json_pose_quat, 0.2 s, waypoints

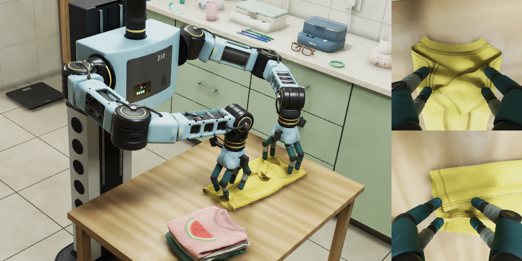R 466 -24 838, 0 0 -100, 13 99 0, 44, tips 19 -30 131, 19 30 131, -19 30 131, -19 -30 131. L 495 211 832, 0 0 -100, 99 -13 0, 84, tips 19 50 131, 19 -50 131, -19 -50 131, -19 50 131. Base. Camera 1196 -1152 1766, -53 69 -49, 77 64 7
{"right": {"position": [0.466, -0.024, 0.838], "rotation": [0.001, -0.064, -0.998, 0.002], "gripper": 0.044, "thumb": [0.019, -0.030, 0.131], "index": [0.019, 0.030, 0.131], "middle": [-0.019, 0.030, 0.131], "ring": [-0.019, -0.030, 0.131]}, "left": {"position": [0.495, 0.211, 0.832], "rotation": [0.001, 0.750, 0.661, -0.002], "gripper": 0.084, "thumb": [0.019, 0.050, 0.131], "index": [0.019, -0.050, 0.131], "middle": [-0.019, -0.050, 0.131], "ring": [-0.019, 0.050, 0.131]}, "base": [0.000, 0.000, 0.000]}

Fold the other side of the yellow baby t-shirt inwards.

{"right": {"position": [0.465, -0.023, 0.836]}, "left": {"position": [0.494, 0.210, 0.832]}}
